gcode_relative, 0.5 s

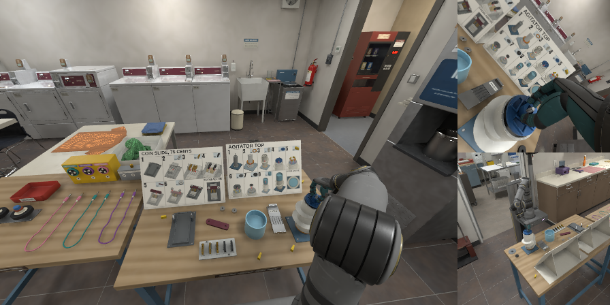R 427 -239 216, 1 1 -100, 100 8 1, 21, tips 13 20 104, 18 52 105, 4 55 105. Base. Camera 27 149 719, 82 -9 -56, -11 -99 0

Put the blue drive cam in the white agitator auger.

G91 G1 X-0.9 Y0.3 Z-10.8 A0.0 B0.0 C0.0 S6.1
